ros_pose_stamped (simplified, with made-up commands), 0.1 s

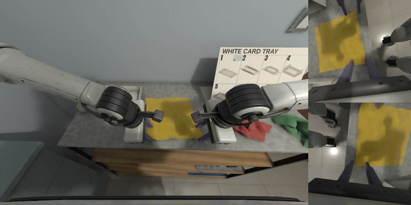R 349 -196 929, 19 -1 -98, 98 -3 19, 45. L 352 19 928, 19 -26 -95, -98 2 -20, 46. Base. Head 0 49. Camera 148 0 1350, 66 0 -75, 0 -100 0
right_pose: {position: {x: 0.3491, y: -0.1960, z: 0.9288}, orientation: {x: 0.714, y: 0.693, z: 0.068, w: 0.070}}
right_gripper: {position: 0.0451}
left_pose: {position: {x: 0.3518, y: 0.0192, z: 0.9281}, orientation: {x: 0.683, y: -0.713, z: 0.161, w: 0.021}}
left_gripper: {position: 0.0455}
base: {forward: 0.0000, left: 0.0000, turn_left: 0.000}
head: {pan: 0.000, tilt: 0.848}

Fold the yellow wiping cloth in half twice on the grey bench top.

right_pose: {position: {x: 0.3514, y: -0.1946, z: 0.9520}, orientation: {x: 0.714, y: 0.696, z: 0.050, w: 0.050}}
left_pose: {position: {x: 0.3531, y: 0.0189, z: 0.9517}, orientation: {x: 0.685, y: -0.713, z: 0.143, w: 0.040}}
base: {forward: -0.0001, left: 0.0000, turn_left: 0.000}
head: {pan: 0.003, tilt: 0.847}
